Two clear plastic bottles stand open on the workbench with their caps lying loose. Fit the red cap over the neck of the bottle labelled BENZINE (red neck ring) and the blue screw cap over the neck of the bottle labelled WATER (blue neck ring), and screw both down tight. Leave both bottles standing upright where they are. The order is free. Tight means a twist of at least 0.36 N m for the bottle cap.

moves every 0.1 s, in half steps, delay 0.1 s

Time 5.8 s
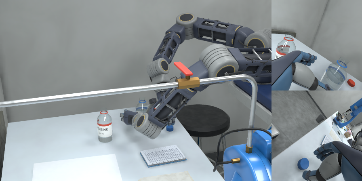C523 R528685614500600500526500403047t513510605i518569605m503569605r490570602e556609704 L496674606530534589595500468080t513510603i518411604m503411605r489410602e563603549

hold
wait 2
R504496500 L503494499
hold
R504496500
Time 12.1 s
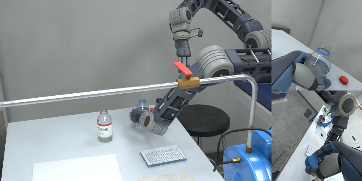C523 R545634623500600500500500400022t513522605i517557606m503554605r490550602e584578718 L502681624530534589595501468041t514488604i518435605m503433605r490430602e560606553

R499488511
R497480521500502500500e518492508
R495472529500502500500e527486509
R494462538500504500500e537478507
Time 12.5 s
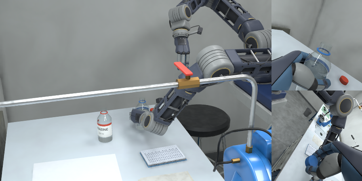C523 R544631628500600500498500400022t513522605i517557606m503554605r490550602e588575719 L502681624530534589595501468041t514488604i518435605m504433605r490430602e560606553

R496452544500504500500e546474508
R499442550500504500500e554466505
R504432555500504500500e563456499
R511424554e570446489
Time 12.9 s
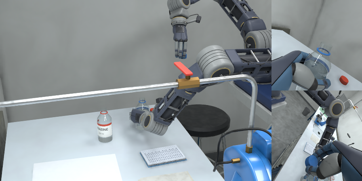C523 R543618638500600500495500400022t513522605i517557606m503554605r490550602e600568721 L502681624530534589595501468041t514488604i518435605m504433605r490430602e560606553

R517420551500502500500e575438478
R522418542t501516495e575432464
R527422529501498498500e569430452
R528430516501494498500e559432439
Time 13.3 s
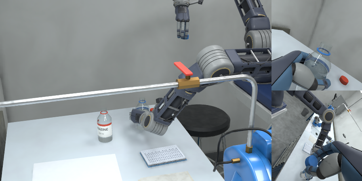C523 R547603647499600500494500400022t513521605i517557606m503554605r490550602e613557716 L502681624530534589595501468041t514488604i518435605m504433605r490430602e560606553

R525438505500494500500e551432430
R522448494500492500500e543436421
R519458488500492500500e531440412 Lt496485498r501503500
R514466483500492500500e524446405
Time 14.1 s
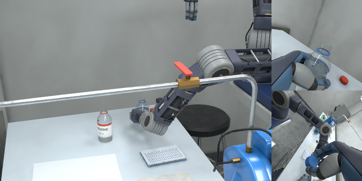C523 R553584642500600500507500400022t512521604i517557606m503554605r490550602e628530674 L502681624530534589595500468041t513488604i518435605m504433605r490430602e560606554

R498492476500490500500e485482413
R495496476500490500500e480488429
R491498474500492500500e478494442
R489500475500492500500e474496449
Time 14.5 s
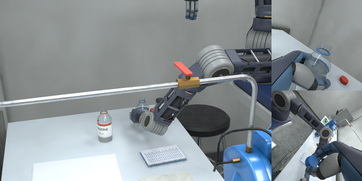C523 R551583636500600500514500401022t512521604i517557606m503554605r490550602e625527658 L502681624530534589595500468041t513488604i518435605m504433605r490430602e560606554

R486504476500490500500
R483508474498488499500
R479510472500488500500
R475514475500490500500e462506469
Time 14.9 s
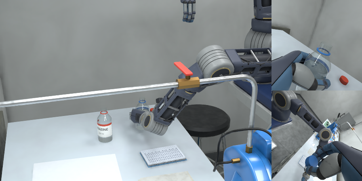C523 R548585631500600500522500402022t512521604i517557606m503554605r490550602e620527651 L502681624530534589595500468041t513488604i518435605m504433605r490430602e560606554

R472516477500490500500e459508475
R470518483500490500500e457508478
R472518484500492500500e461508480
R476516489500494500500e467508486
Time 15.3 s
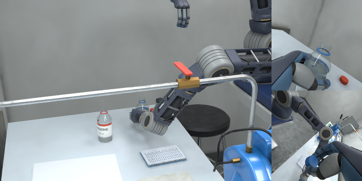C523 R540589626500600500530500404022t512521604i517557606m503554605r490550602e609529644 L502681624530534589595500468041t513488604i518435605m504433605r490430602e560606554

R482512492499494502500
R489508496
R495504497
hold
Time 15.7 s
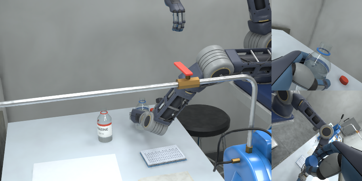C523 R537592625500600500532500405022t512521604i517557606m503554605r490550602e605530643 L502681624530534589595500468041t513488604i518435605m504433605r490430602e560606554

hold
R496506500500494500500
R488516498500488500500
R472532496500480500500
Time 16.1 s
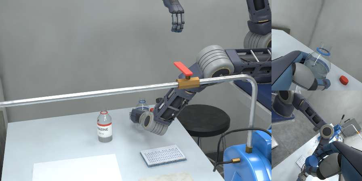C523 R535594625500600500536500407022t512521604i517557606m503554605r490550602e602531641 L502681624530534589595500468041t513488604i518435605m504433605r490430602e560606554

R464544495500472500500
R457552494500468500500
R456556493500466500500
R456560493502464501500
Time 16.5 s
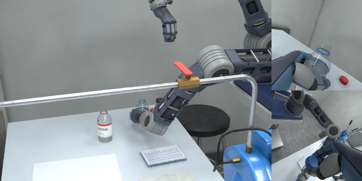C523 R526605623500600500557500418022t512521604i517557606m503554605r490550602e586538636 L502681624530534589595500468041t513488604i518435605m504433605r490430602e560606554

R458560493502464501500
R460562494500466500500
R462564494499466502500t500516496i500488497
R464564495499464502500
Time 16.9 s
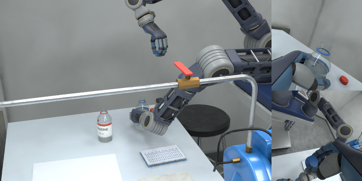C523 R516619622500600500577500436022t512521604i517557606m503554605r490550602e572549632 L502681624530534589595500468041t513488604i518435605m504433605r490430602e560606553

R464564494500464500500
R466566495500464500500
R469566494502464501500t503516496e450556504
R472566496502466501500e452554516
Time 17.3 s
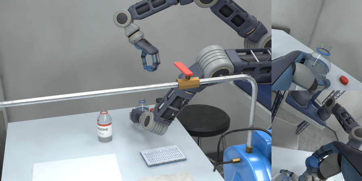C523 R508634620500600501592500460022t510521604i518557606m503554605r490550602e560562631 L502681624530534589595500468041t513488604i518435605m504433605r490430602e560606553

R474568497499466502500e454556516
R477570496499466502500e458558513
R481570496500468500500e462558511
R485560498500478500500e469550510
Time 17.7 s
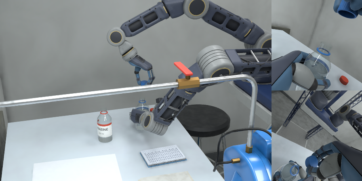C523 R503649620500600500599500484022t511521605i518557606m503554605r490550602e551574634 L502681624530534589595500468041t513488604i518435605m504433605r490430602e560606553

R491548500499490502500
R497532498
R500516500t504516496
R502504501
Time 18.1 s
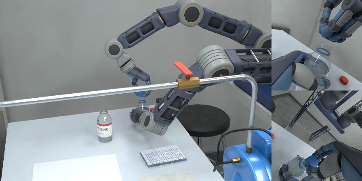C523 R501657619500600500599500489022t511521605i518557606m503554605r490550602e548579634 L502681624530534589595500468041t513488604i518435605m504433605r490430602e560606553

R502500501
hold
hold
Lt497485498m501506499r499503499
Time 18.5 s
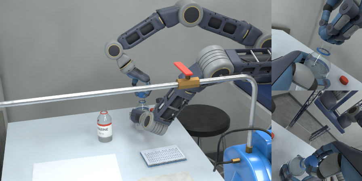C523 R501658619500600500599500489022t513521605i518557606m503554605r490550602e548579634 L502681624530534589595500468041t513488604i518435605m504433605r490430602e560606553

R503500502
R503504502
R503506502
R502508501
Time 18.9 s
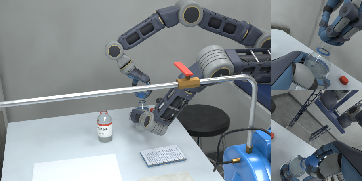C523 R501659620500600500599500489022t513521605i518557606m503554605r490550602e548580634 L502681624530534589595500468041t513488604i518435605m505433605r490430602e560606553

R502508501
R502508501
R503508499
R503508499
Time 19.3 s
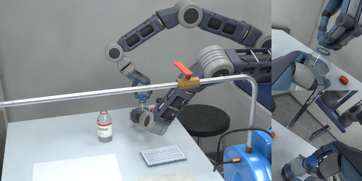C523 R501661620500600500599500489022t513521605i518557606m503554605r490550602e547580634 L502681624530534589595500468041t513488604i518436605m505433605r490430602e560606554

hold
R502500501
hold
hold
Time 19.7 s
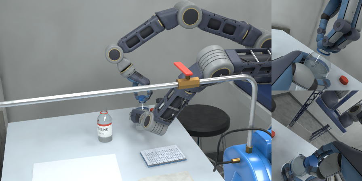C523 R501662620500600500599500489022t513521605i518557606m503554605r490550602e547581634 L502681624530534589595500468041t513488604i518436605m505433605r490430602e560606553

R502500501500524500500t502521494i499484495m501495498
R502500501500552500500t502523493m501494498
R502500501500574500500
R500500500500588500500
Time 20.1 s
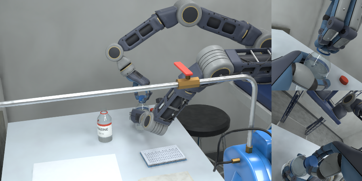C523 R501662620500600500590500456021t511521605i517557606m504554605r490550602e548578639 L502681624530534589595500468041t513488604i518436605m505433605r490430602e560606554

R499500502500596500500
R501500503500596500500e527448525
R502500501499596502500t505523492
R502500501499596502500
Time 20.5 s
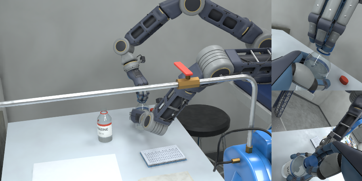C523 R501662620500600500537500407021t511522605i517557606m504554605r490550602e553567645 L502681624530534589595500468041t513488604i518436605m505433605r490430602e560606553

R502500501500596500500
R502500501500596500500e540452502
R503500502500596500500
R502500501500592500500
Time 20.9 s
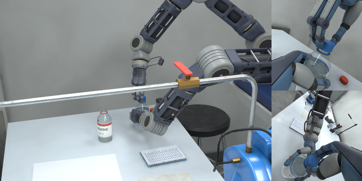C523 R501662620500600500474500404021t512522605i517557606m504554605r490550602e560558647 L502681624530534589595500468041t513488604i518436605m505433605r490430602e560606553

R502500501502578501500
R503498499502562501500
R503500499501554503500
R504500500500554500500e517486461
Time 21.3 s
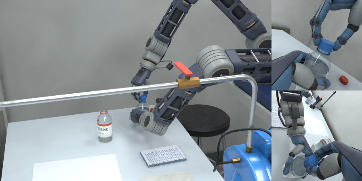C523 R501662620500600500423500436021t512522605i517557606m504554605r490550602e567551647 L502681624530534589595500468041t513488604i518436605m505433605r490430602e560606553

R504500500500558500500
R503500499502556501500 Lt498485498i499507500m499506499r501503500
R503498499502536501500
Rt505522493i499483494m500494497
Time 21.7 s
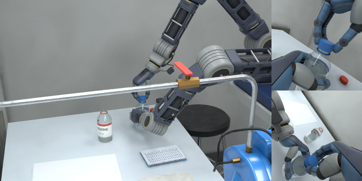C523 R501662621500600500405500469021t512522604i517557606m504554605r490550602e572549633 L503681624530534589595500468041t513488604i518436605m504434605r490430602e560606554

R500498500500502500500
hold
hold
R501498498499496502500t502517495i500486496m500496498
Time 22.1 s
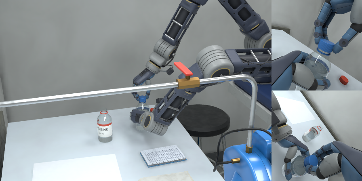C523 R501662621501600500405501470021t514522605i517558606m503554604r490550602e572549632 L502681624530534589595500468041t513488604i518435605m504434606r490430602e560606553

R501500498500488500500t501507499i500495499m500498500 Lt500474494i499513497m499508497r500504500
R501500498500468500500t500499500i500501500m500501500r500501500 Lt502463488i499520495m500512496r500506500
R500500500500450500500t500497500i500503500m500503500r500503500 Lt502462487i499520495
R498498499499444502500t500496500i500505500m500505500r500506500e477512565 Lm500512497r500507499
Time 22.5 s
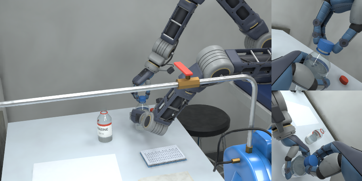C523 R501662621500600500413501450024t514520605i517560606m503555605r490551602e569550642 L503681624530534589595501468038t513486604i517437605m504434605r490431602e560606553

R498498499499444502500t499489499i500511499m501513500r500516500
R501498498500444500500i500508500
R502498501500440500500t499494500i501504500
R500498500500422500500i501499500m500502500e470532497
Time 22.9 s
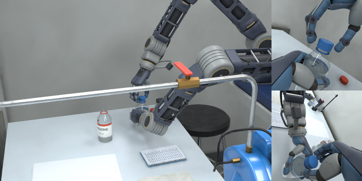C523 R501662620500600500438500422044t513511604i517569605m503566605r490565603e566552647 L502681624530534589595501468037t514486604i517437605m504435605r490431602e560606553

R502500501500402500500m500500501
R503500499501394498500t500501500r500501500
R502498501501394498500
R503498499500394500500e454564483
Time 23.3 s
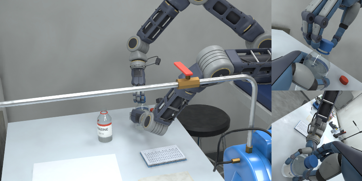C523 R500662620500600500516500401043t513511605i518567605m503567606r490567602e555564647 L502681624530534589595501468037t514486604i517437605m504435605r490431602e560606553

R503500499500394500500
R504500498500394500500
R504498498500394500500
R504498498500402500500 L503506499
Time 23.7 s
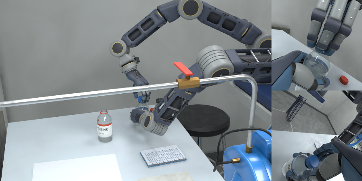C523 R500662620499600500583500444043t513511604i518567605m503567606r490568602e548577641 L502681624530534589595501468037t514486604i517437605m504435605r490431602e560606553

R505498498501418498500e490536457 L503508499
R504498500501452498500
R503498499500484500500
hold
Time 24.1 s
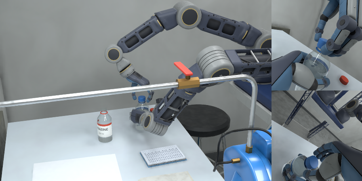C523 R501662620500600500598500481043t513511604i518567605m503567606r490568602e546582636 L502682624530534589595501468037t514486604i517437605m504435605r490431602e560606553

hold
Rt500505500i500495500m500495500r500495500 Lt500464488i500519496
hold
R501498498i500495500m500494500r500495500
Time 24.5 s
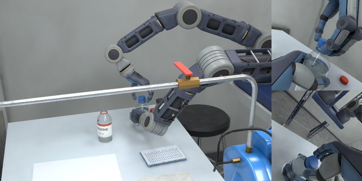C523 R501662620500600500598500481039t513513604i518565605m503565606r490565603e547582636 L502682624530534589595501468037t514486604i518437605m504435605r490431602e560606553

Rt500504500i500495500m500494500r500494500
Rt500504500i500495500m500494500r500494500
Rt499504500i500495500m500494500r500494500
Rt499504500i500499500m500494500r500494500
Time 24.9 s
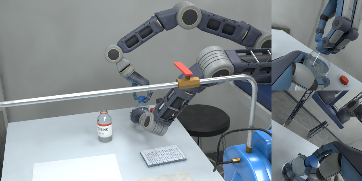C523 R501662619500600500598500480027t513519605i518559606m503557606r490558603e546582635 L502682624530534589595501468037t514486604i518437605m504435605r490431602e560606553

Rt500504500m500494500r500494500
Rt500501500i500499500m500499500r500494500
Rt501510497i500492498m500497498
Rt502518495i499487497m500494497
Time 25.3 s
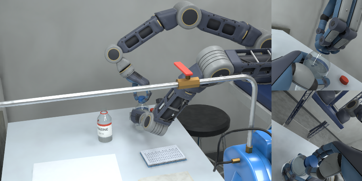C523 R501662619500600500598500480025t513520605i518559606m503555606r490551603e547582635 L502682624530534589595501468037t514486604i518437605m504435605r490431602e560606553

Rt502519494m500493497
Rt502519494i499487496m500493497
R502498501r500499500
Ri500486496 Lt499464488
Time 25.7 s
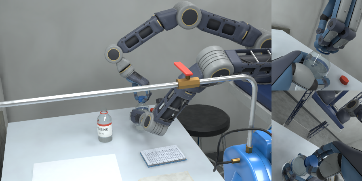C523 R501662619500600500598500480021t512522604i518558605m503554605r490550603e546582636 L502682624530534589595501468037t514486604i518437605m504435605r490431602e560606553

Rt502519494
hold
hold
R502498501502524501500
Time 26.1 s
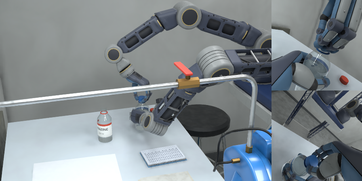C523 R501662619500600500598500480021t512522604i519558605m503554605r490549602e546582636 L502682624530534589595501468037t514486604i518437605m504435605r490431602e560606553

R501498503502552501500
R501498503500576500500t503520494m501493498
R501498503500592500500t504523492i498485495m501492497
R501498503499598502500t505525491i498483495m501491497
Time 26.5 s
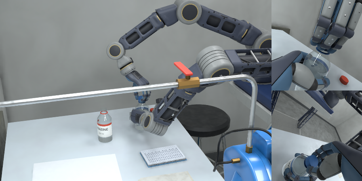C523 R501662619500600501575500433021t511522604i519557605m503554605r490549602e549575642 L502682624530534589595501468037t514486604i518437605m504435605r490431602e560606553

R501498503499600502500t505526490e530442524
R501498503500600500500t505526490i499482494
R502498501500598500500
R503498502499590502500
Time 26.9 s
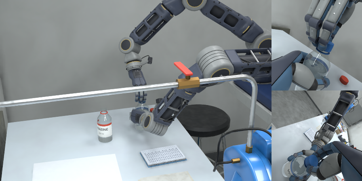C523 R500663620501600501509501400020t512522604i518557605m503553605r490549602e556563647 L502682624530534589595501468037t514486604i518437605m504435605r490431602e560606554

R503498502499580502500
R503498502500566500500e528468495
R502498501500552500500
R503498499500530500500
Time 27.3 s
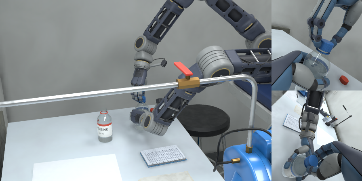C523 R500663620500600500459500409020t510522604i518557605m503554606r490549602e562556647 L502682624530534589595501468037t513486604i518437605m504435605r490431602e560606554

hold
R502498501
Rt508526490m501490496
Rt509530487i499480493m501489495
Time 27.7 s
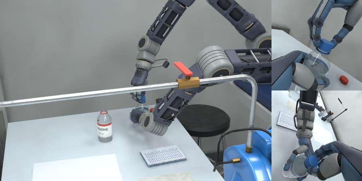C523 R500663620501600500455500411020t509523604i518557605m503554606r490549602e563555647 L502682624530534589595501468037t513486604i518437605m504435605r490431602e560606554

Rt510534483i499477491m500487494
Rt509535483m500487494
Rt509535483i497477491
R503498499500504500500t509534483i495476490m501489495
